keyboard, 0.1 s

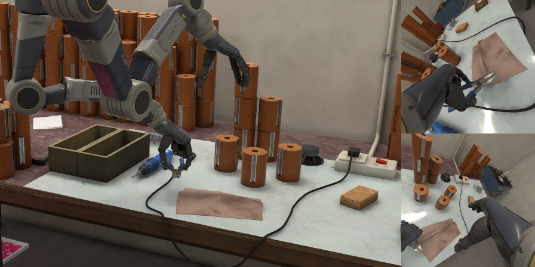R 69 377 1645, 0 100 0, 92 0 40, 96, tips 15 -12 123, 21 106 124, 4 106 125, -13 107 122, -28 104 102. L -44 641 1710, 0 100 0, -100 0 -9, 26, tips 14 -18 124, 15 -73 125, 6 -45 62, -10 -42 56, -22 -41 52. Camera 718, 1 30 95, 100 -4 0

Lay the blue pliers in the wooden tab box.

L> a13 r11 w10 e2 x15
